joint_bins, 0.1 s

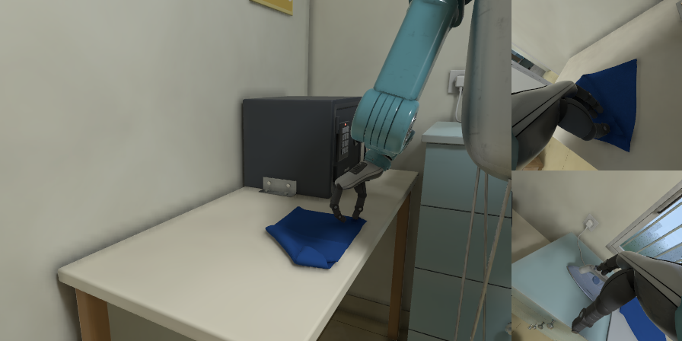R joints 120 1 -89 101 -101 93 -80, 403 76 1215, 0 0 -100, 100 0 0, 96, tips 15 -12 123, 21 106 124, 4 106 125. L joints -33 12 11 119 -13 -108 128, 98 418 777, -1 1 -100, 71 -71 -1, 24, tips 15 -28 125, 21 -66 126, 4 -66 125. Torso joints 383. Camera -757 176 1091, 84 50 -23, 51 -86 -1

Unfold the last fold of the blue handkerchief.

128 128 128 128 128 128 128 255 128 128 128 128 128 128 128 128 128 129 127 127 126 127 130 129 63 128 128 128 128 128 128 128 128 128 128
